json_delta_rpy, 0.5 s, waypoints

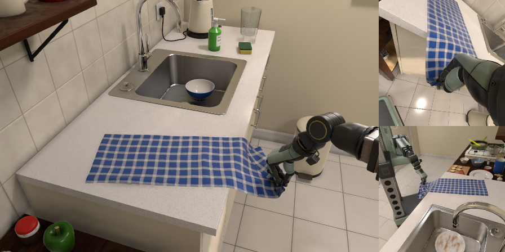R 161 -453 896, -10 16 -98, 50 -85 -19, 0, tips 13 36 125, 22 48 125, 6 51 125, -13 48 122. Camera 680 -19 1564, -36 -72 -60, -89 45 0

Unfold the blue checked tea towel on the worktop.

{"arm": {"position": {"x": 0.7, "y": 1.0, "z": -4.0}, "rotation": {"roll": 0.4, "pitch": 0.1, "yaw": -0.3}, "thumb": {"thumb_x": 6.7, "thumb_y": 39.2, "thumb_z": -19.3}, "index": {"index_x": -3.5, "index_y": -20.1, "index_z": -9.8}, "middle": {"middle_x": -0.9, "middle_y": -10.0, "middle_z": -5.6}, "ring": {"ring_x": 0.4, "ring_y": -0.4, "ring_z": -0.8}}}
